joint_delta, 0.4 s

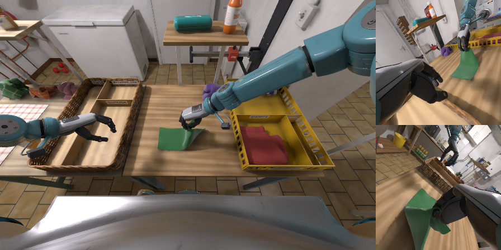R joints 111 17 -141 103 19 7 71, 418 -4 114, 1 13 -99, 8 99 13, 0, tips 14 42 123, 21 56 125, 4 55 124. L joints 65 97 -88 124 126 -22 -37, 354 302 162, -2 -38 -92, -83 51 -20, 26, tips 15 -27 125, 21 -67 126, 4 -67 126. Torso joints 339. Base. Head 0 57. Camera 127 0 581, 54 0 -84, 0 -100 0

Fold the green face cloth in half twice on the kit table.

R539428477485528503543500t502510496i499490496m500498499 L503504494498524500485501t500500500i500500500m500500500 B500500500
